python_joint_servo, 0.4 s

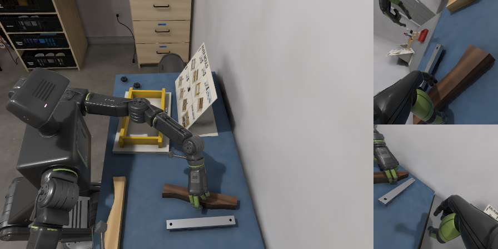R joints 127 115 -81 125 85 -87 17, 298 -496 164, 20 -4 -98, 96 -17 21, 16, tips 15 25 124, 15 69 125, 7 43 74, -10 40 66, -21 39 60. L joints 89 -18 -83 40 108 -59 -70, 518 -254 28, 32 -15 -93, 41 91 0, 76, tips 15 -1 125, 24 -92 125, 7 -92 125, -10 -40 65, -21 -39 59. Torso joints 281. Base. Camera 338 -615 946, 18 61 -77, 97 -24 4
right.servo_j([2.208, 2.010, -1.420, 2.182, 1.492, -1.510, 0.297])
right.gripper.move(0.016)
right.move_thumb(0.015, 0.025, 0.124)
right.move_index(0.015, 0.069, 0.125)
right.move_middle(0.007, 0.043, 0.074)
right.move_ring(-0.010, 0.040, 0.066)
right.move_little(-0.021, 0.039, 0.060)
left.servo_j([1.556, -0.310, -1.448, 0.696, 1.887, -1.030, -1.222])
left.gripper.move(0.076)
left.move_thumb(0.015, -0.001, 0.125)
left.move_index(0.024, -0.092, 0.125)
left.move_middle(0.007, -0.092, 0.125)
left.move_ring(-0.010, -0.040, 0.065)
left.move_little(-0.021, -0.039, 0.059)
torso.move(0.281)
base.move(0.000, 0.000, 0.000)

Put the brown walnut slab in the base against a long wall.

right.move_index(0.015, 0.069, 0.126)
right.move_middle(0.006, 0.044, 0.074)
left.servo_j([1.556, -0.312, -1.448, 0.696, 1.888, -1.031, -1.223])
left.gripper.move(0.067)
left.move_thumb(0.015, -0.005, 0.125)
left.move_index(0.024, -0.087, 0.125)
left.move_middle(0.007, -0.087, 0.125)
